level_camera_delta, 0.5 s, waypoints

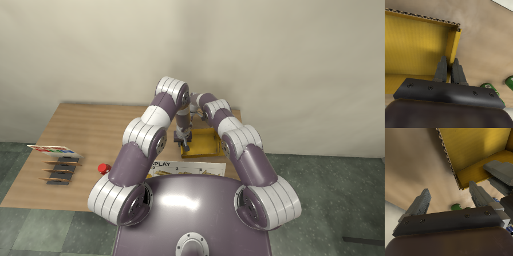R -58 849 512, -34 93 -16, -10 -21 -97, 94. L -64 867 398, -11 99 -1, -99 -11 -6, 15. Base. Camera 918, 0 86 51, 100 0 0

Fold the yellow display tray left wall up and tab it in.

R500506500500499499500 L500500500500500501485 B500500500
